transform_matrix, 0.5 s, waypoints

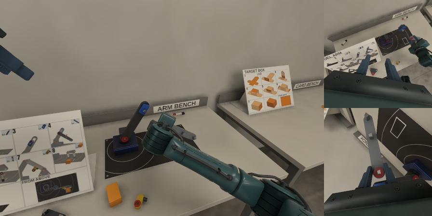R 584 -9 196, 88 -10 -47, -38 44 -81, 32. L 410 289 462, 57 -5 -82, -27 -95 -14, 43. Base. Head 0 30. Camera 120 0 544, 87 0 -50, 0 -100 0
right matrix: -0.289 -0.383 0.877 0.584 -0.892 0.441 -0.100 -0.009 -0.349 -0.811 -0.469 0.196; gripper: 0.032
left matrix: 0.773 -0.274 0.572 0.410 -0.302 -0.952 -0.048 0.289 0.558 -0.135 -0.819 0.462; gripper: 0.043
base: 0.000 0.000 0.000
head: 0.002 0.524

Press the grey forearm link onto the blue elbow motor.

right matrix: -0.229 -0.193 0.954 0.598 -0.808 0.584 -0.076 0.048 -0.542 -0.788 -0.290 0.220; gripper: 0.000
left matrix: 0.777 -0.262 0.573 0.410 -0.294 -0.955 -0.039 0.289 0.557 -0.138 -0.819 0.461
